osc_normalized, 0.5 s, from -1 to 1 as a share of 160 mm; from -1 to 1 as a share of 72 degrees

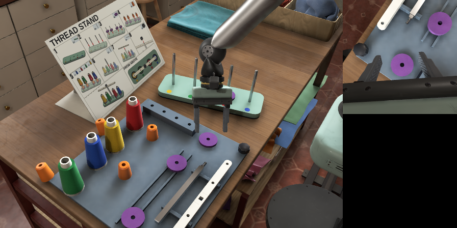R 397 347 75, -33 42 -85, 79 62 0, 72. Base. Camera 98 969 762, 43 -60 -68, -81 -59 1

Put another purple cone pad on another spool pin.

[0.038, -0.024, 0.002, 0.001, -0.001, 0.147, -0.31, 0.000, 0.000, 0.000]
